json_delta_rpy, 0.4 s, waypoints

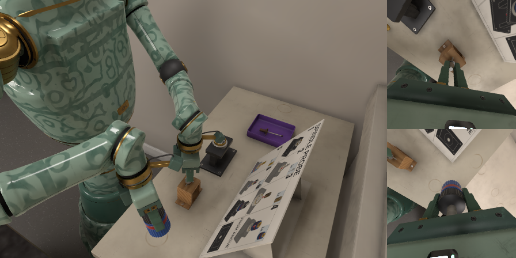R 394 -285 190, 25 -3 -97, 67 -72 20, 52. L 400 -82 101, 1 -2 -100, 41 -91 2, 12. Base. Camera 587 -573 755, -25 70 -67, 94 35 1

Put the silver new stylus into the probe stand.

{"right": {"position": {"x": -0.1, "y": 0.2, "z": 0.8}, "rotation": {"roll": 0.1, "pitch": 0.0, "yaw": 0.1}, "grip": 0.38}, "left": {"position": {"x": -0.2, "y": 0.0, "z": 4.6}, "rotation": {"roll": -0.1, "pitch": 0.0, "yaw": 0.0}, "grip": 0.06}, "base": {"forward": 0.1, "left": -0.2, "turn_left": 0.0}}
